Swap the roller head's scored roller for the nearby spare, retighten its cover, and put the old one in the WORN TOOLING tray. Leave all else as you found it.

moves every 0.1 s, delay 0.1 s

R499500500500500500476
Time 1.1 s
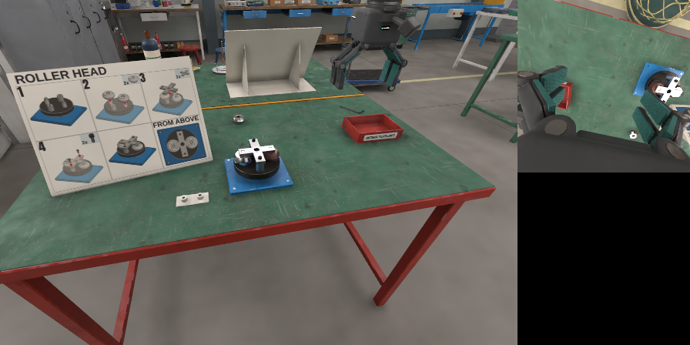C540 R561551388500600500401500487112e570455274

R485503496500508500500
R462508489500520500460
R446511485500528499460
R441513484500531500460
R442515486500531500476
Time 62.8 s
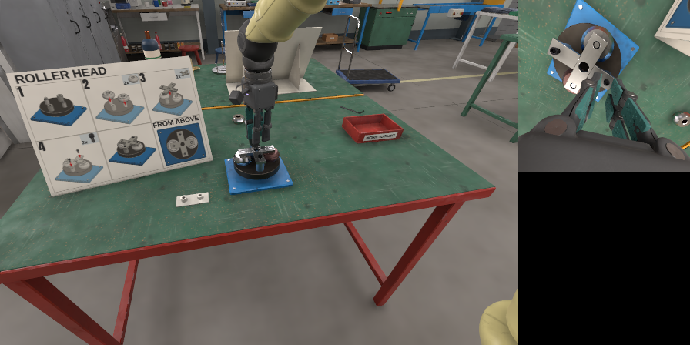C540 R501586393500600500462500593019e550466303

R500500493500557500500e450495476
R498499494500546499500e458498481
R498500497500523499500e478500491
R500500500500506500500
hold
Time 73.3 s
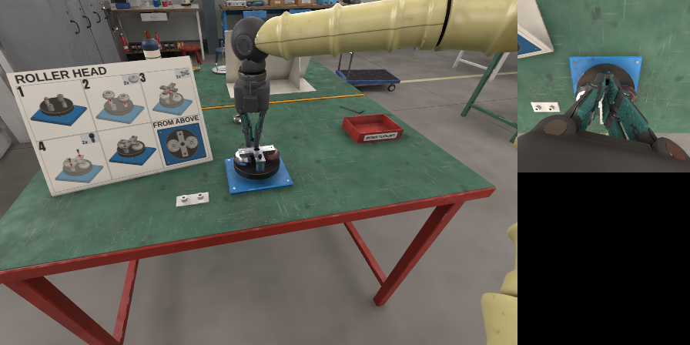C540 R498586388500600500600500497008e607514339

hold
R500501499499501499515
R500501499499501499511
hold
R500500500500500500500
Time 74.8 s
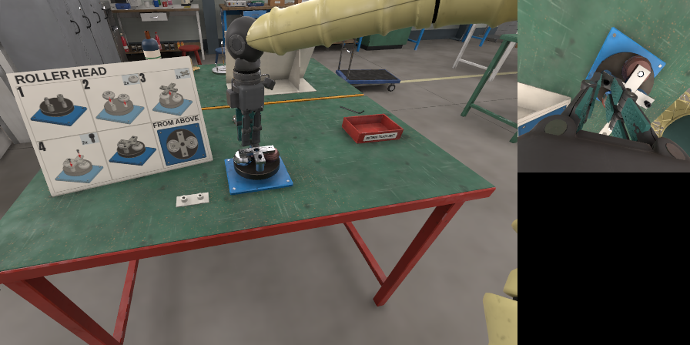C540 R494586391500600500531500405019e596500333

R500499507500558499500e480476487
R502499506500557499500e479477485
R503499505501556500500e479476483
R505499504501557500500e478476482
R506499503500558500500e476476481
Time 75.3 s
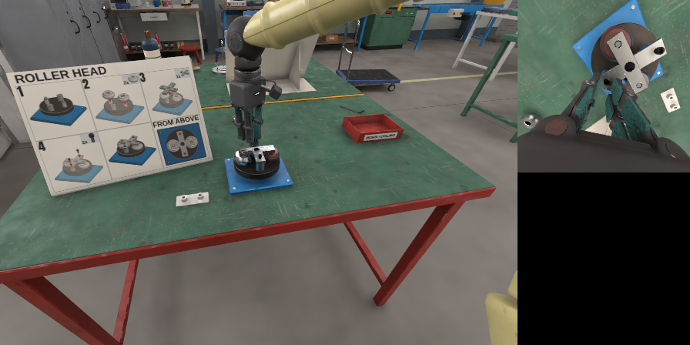C540 R495586394500600500430500428019e585487326

R507500502500558500500e474476480
R508500501500557500500e472476478
R508500499500557500500e469477477
R507500497500557499500e466478476
R506499495500557499500e464479476
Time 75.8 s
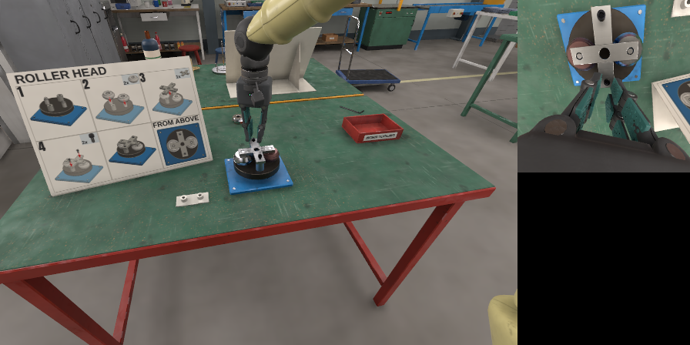C540 R499586395499600500405499530019e570474315

R505499494500557500500e461481475
R504499494500557500500e457483474
R502499493500557500500e455486475
R501500493500557499500e452489475
R500499493500557499500e449493476
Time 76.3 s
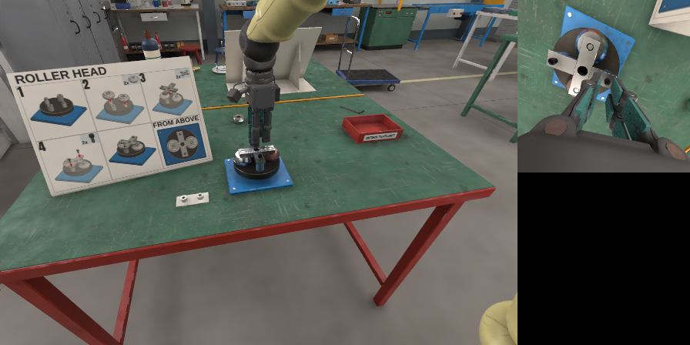C540 R502586392500600500482500598019e549465301

R498499494500547500500e457497480
R499499497500526500500e476499489
hold
hold
hold
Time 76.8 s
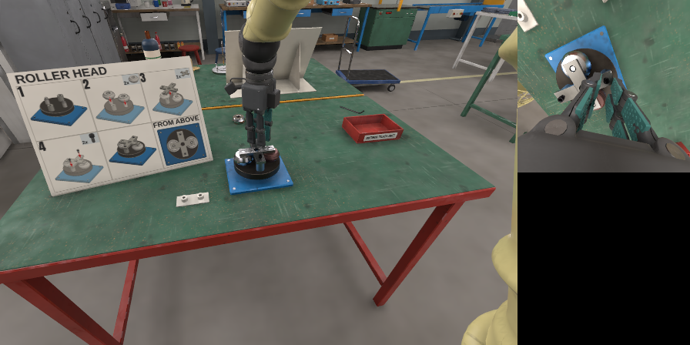C540 R502586390500600500547500588019e531463293

R499500499500500500481
hold
R500500500
hold
R500500501500490500500
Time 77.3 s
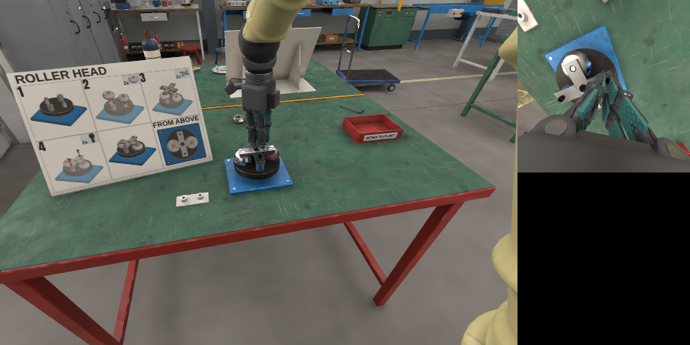C540 R501586390500600500547500588008e531463294

R500501504500468500500
R500501506500450500500e544505522
R499501507500443500500e552508526
R497501506500443501500e551512527
R495501506499442501500e548515527
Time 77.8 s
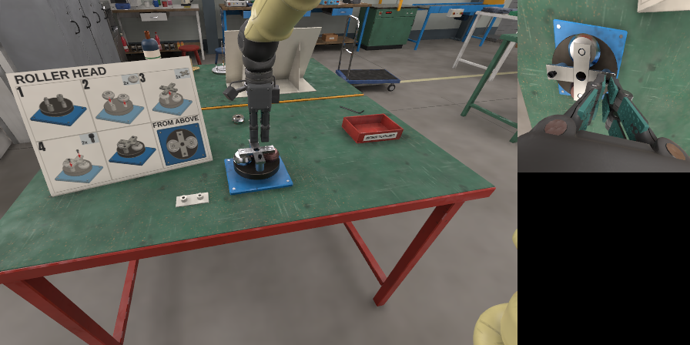C540 R502586392501600500485500599008e547465301

R494501505499441501500e545518527
R493501504499442501500e543521527
R492501502499442501500e541523527
R492501501499441501500e538524526
R492501499499442502500e535525524
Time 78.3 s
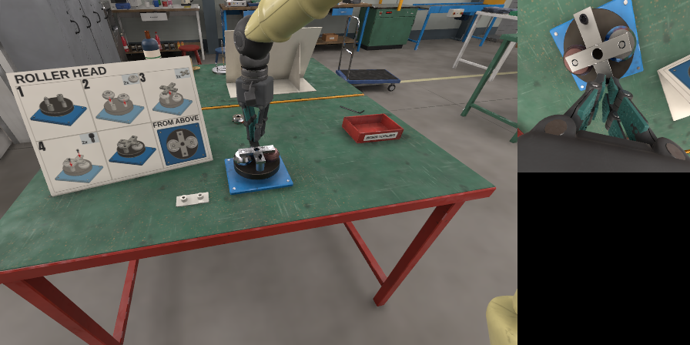C540 R499586395502600500405501532008e569474314

R492501498499442502500e532526523
R493501496499442501500e529526521
R494501495500442501500e527526520
R496501494499442501500e526527519
R497501493499443501500e524527517
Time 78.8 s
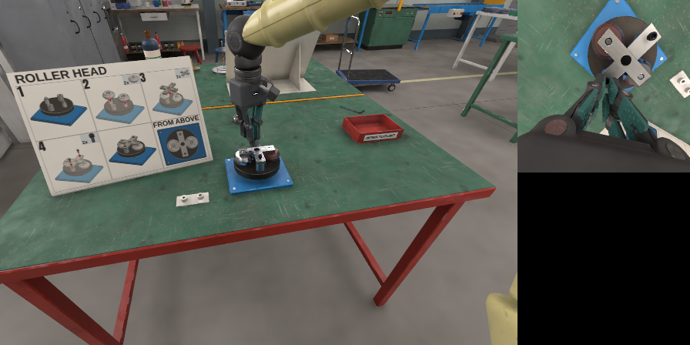C540 R495586395501600501428501430008e585487326

R499501493499443500500e523526516
R500501493499442500500e521526515
R502501493499442500500e520525513
R503501494499444501500e520524511
R505501495499445500500e519524511
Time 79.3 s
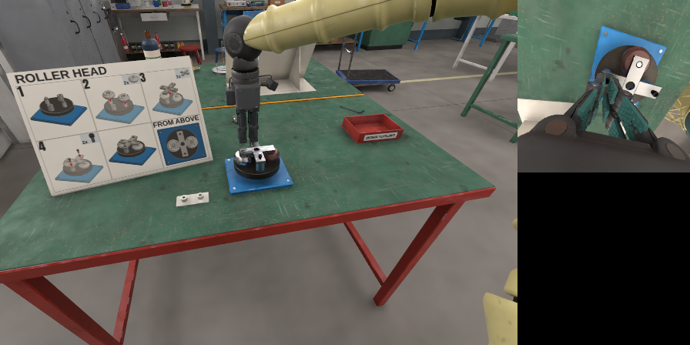C540 R494586391500600500528500404008e596500334

R506501496500445500500e517524510
R506501497500444500500e517523509
R507501499500446500500e515522508
R507501500500450500500e513521507
R504501501500467500500
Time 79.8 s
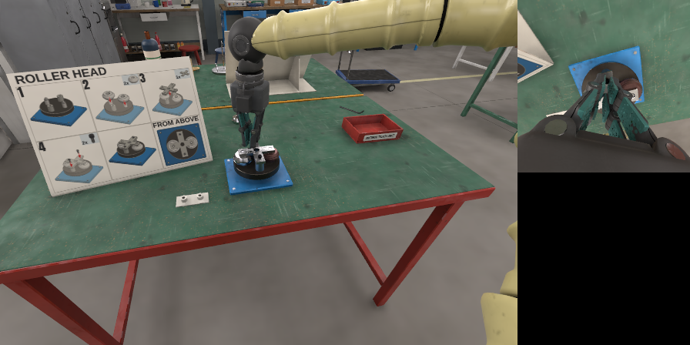C540 R497586388500600500597500475008e605512338

R501501501500487500500
hold
hold
R500501501500500500514
R500501501500500500511
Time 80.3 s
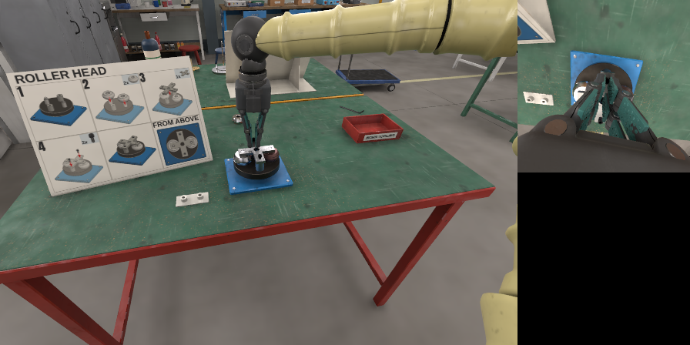C540 R498586388500600500600500504008e607515339

hold
hold
R498500500500510500500
R495501501500531500500
R493500501500546500500e488483495
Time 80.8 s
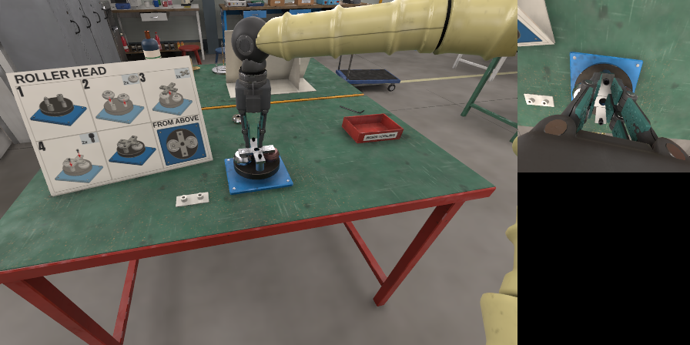C540 R498586388500600500600500498019e607515339

R494499502500552500500e487482494
R495499504500554500500e485480493
R495499505500555500500e484478491
R496498506500554500500e483478490
R497499506500555500500e483478490
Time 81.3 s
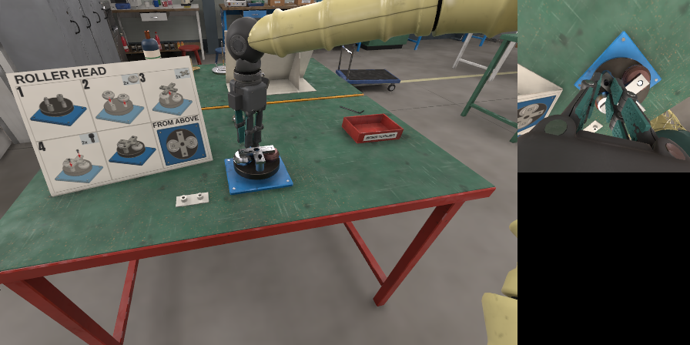C540 R495586390500600500555500416019e599504335

R499499507500557500500e482477489
R500499507500557500500e481476487
R501500506500557499500e480477486
R503500505500557499500e480477484
R505500505501558500500e479476482
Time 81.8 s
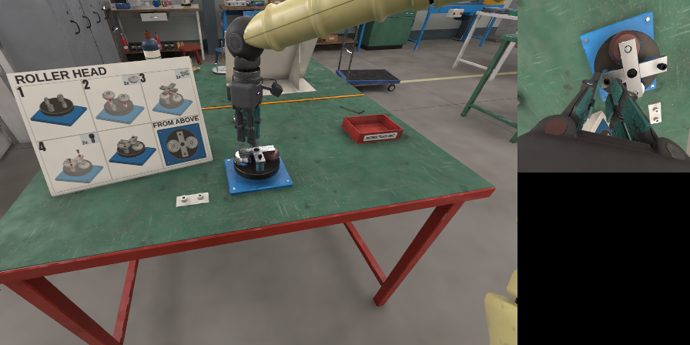C540 R494586394500600500453499412019e589492329

R507499504501557500500e478475481
R507499502500557500500e476476480
R507500501500557500500e473476479
R507500499500557500500e470476478
R506498497500558500500e468477477
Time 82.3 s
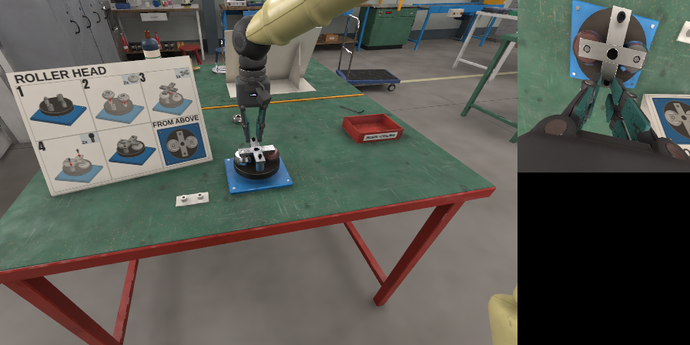C540 R498586395500600500400500501019e576478319

R506499496500558499500e465478476
R505499495500557499500e461480475
R504499495500557500500e458482474
R503499494500557500500e456485474
R502500493500557500500e453487475
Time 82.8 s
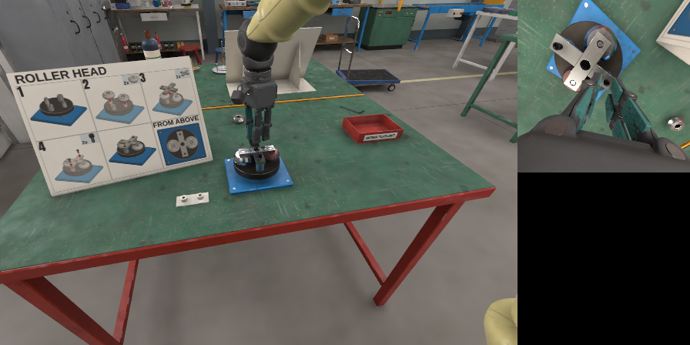C540 R501586393500600500455500589019e556467306

R499500493500557499500e451491475
R498499493500553499500e452495478
R499499496500533500500
R500500499500511500500
hold
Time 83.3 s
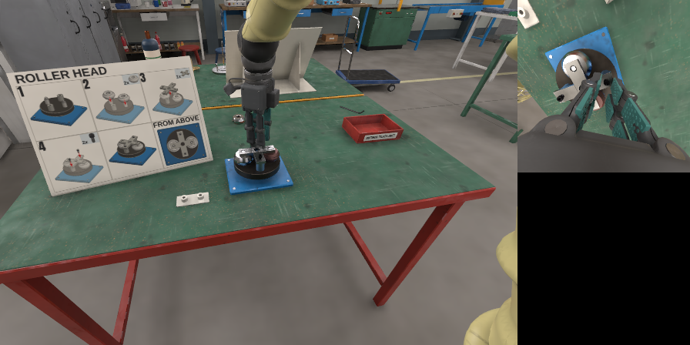C540 R501586390500600500545500589019e534463295

hold
R499499499500499500481
hold
R500500500500500500500
hold
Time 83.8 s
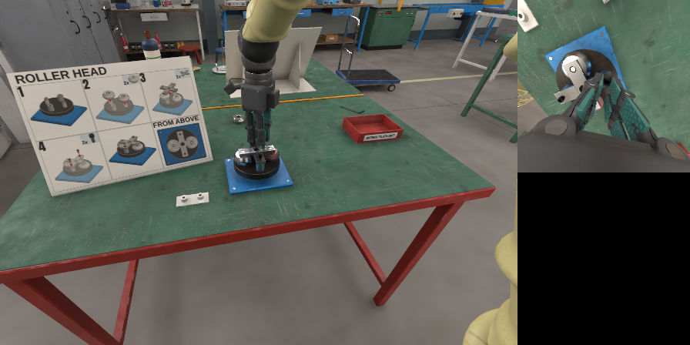C540 R501586390500600500546500589008e533463294

R500500500500496500500
R501501503500476500500
R501501505500454500500e541504520
R500501507500444500500e551508525
R499501507500442501500e551512527
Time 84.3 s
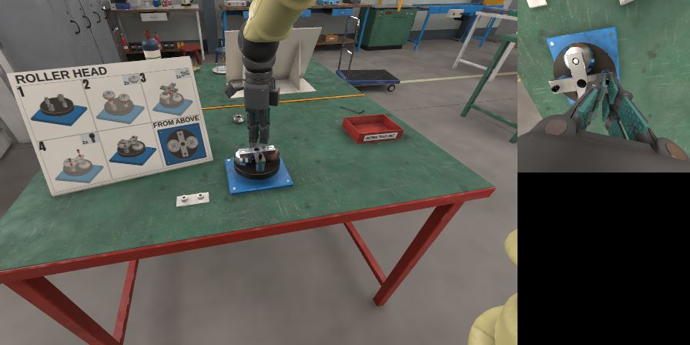C540 R502586391501600500513500599008e542464298

R497501507500442501500e548515527
R496501506500442501500e545518527
R495502505500442501500e543521527
R494502503500442501500e540523527
R493502502499442501500e536524526
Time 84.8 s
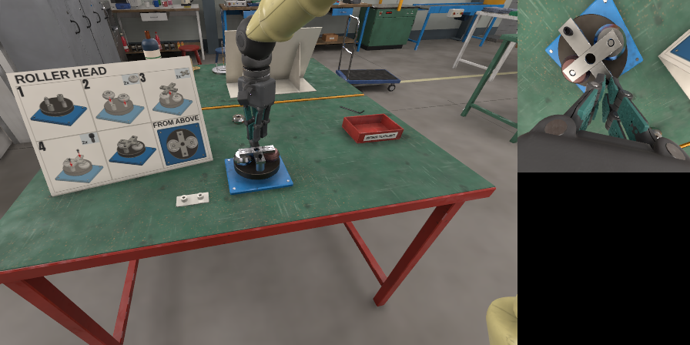C540 R500586395501600500418500557008e566471312

R492502501499442500500e533526525
R492502499500442501500e531526523
R493501498500442501500e529526521
R494501496500443501500e527526520
R495502495499442501500e525526519
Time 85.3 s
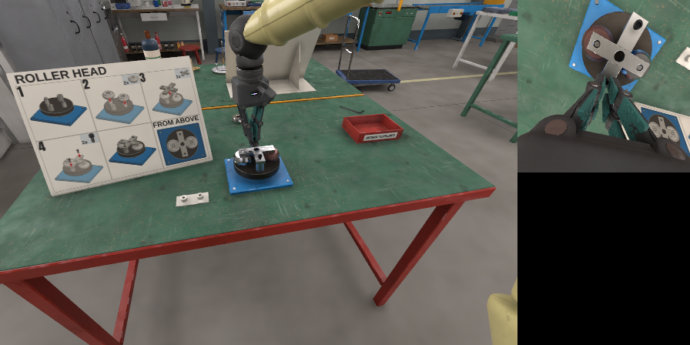C540 R496586395501600501411501454008e582484324

R496502494499442501500e523526518
R497502494499443501500e522526516
R499502493499443501500e522526515
R501502493499442501500e522527514
R503502494499443500500e520526512
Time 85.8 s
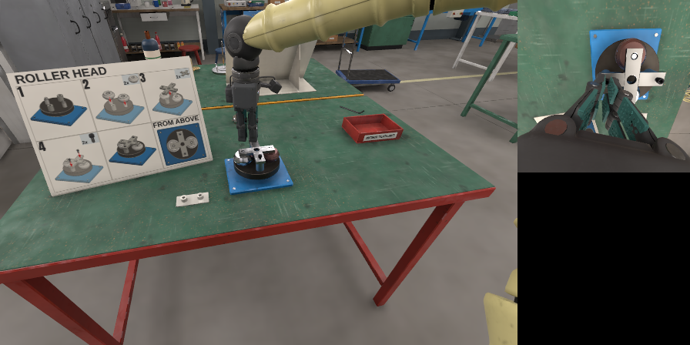C540 R494586392500600500500500400008e594497332

R504502494500444500500e518525511
R505502495500444500500e518524510
R506502496499444500500e517523509
R507502498499446500500e515523509
R507502499499447500500e514522508
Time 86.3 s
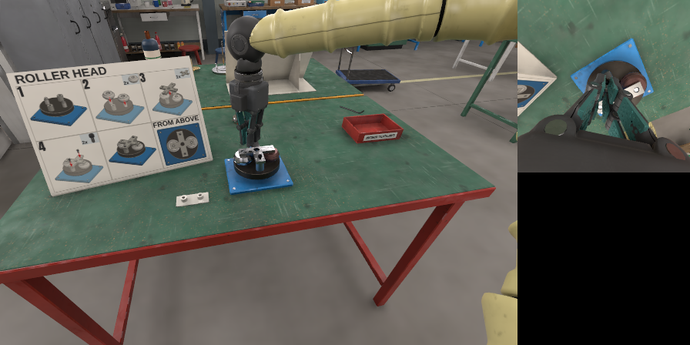C540 R496586389500600501587500451008e603509337

R505502500499461500500e509516506
R502502501499482500500e504508503
hold
hold
R500502501500500499515
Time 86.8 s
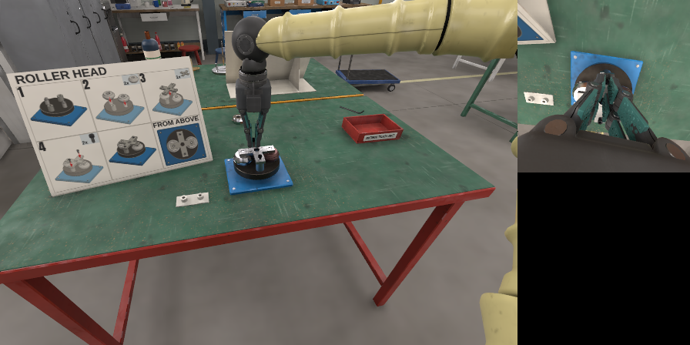C540 R498586388500600500600500504008e607516340

R500502501500500499511
R500502500500500500500
R500501500
R499500500500505500500
R497500500500524500500e495492497
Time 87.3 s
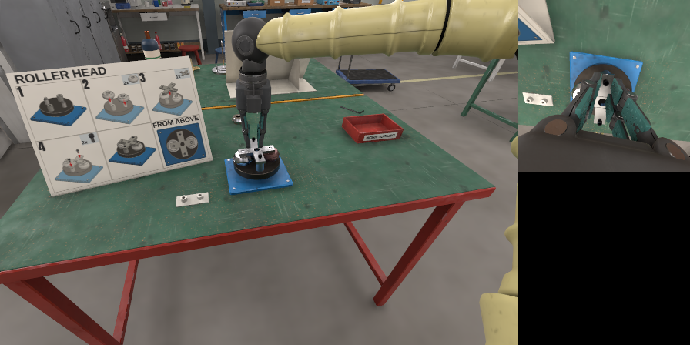C540 R498586388500600500600500504019e607516340

R494500500500543500500
R493499502500552500500e487480493
R494498503500554500500e486480493
R495499505500555500500e485479492
R496500505500555500500e484478491
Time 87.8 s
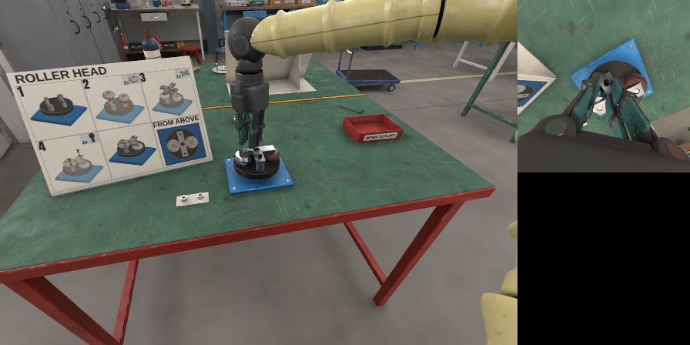C540 R496586389500600500576500435019e602508337

R497500506500556499500e483478490
R499500507500556499500e483478489
R500499507501557500500e483477488
R502498506501558500500e482476486
R503499505500557500500e481476484
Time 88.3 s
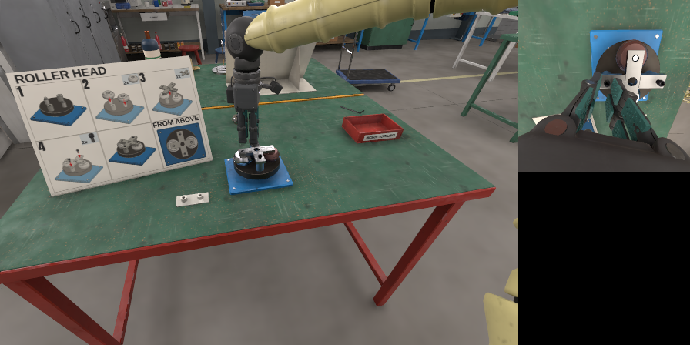C540 R494586393500600500479500402019e592496331

R504500505500557500500e479476483
R505499504500557500500e478476482
R506499502500557500500e477476481
R507499501500558500500e474475480
R506500500500557499500e472476479
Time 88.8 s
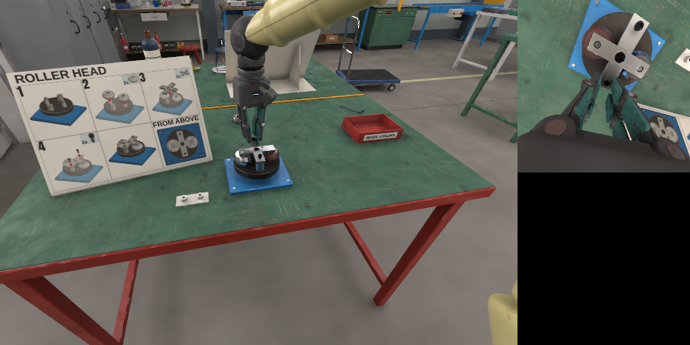C540 R497586395500600500404500474019e581482322

R506500499500557499500e469477478
R506499497500557500500e467478476
R506499495500557500500e464478474
R505499494500556499500e461481475
R503499494500557499500e457483474
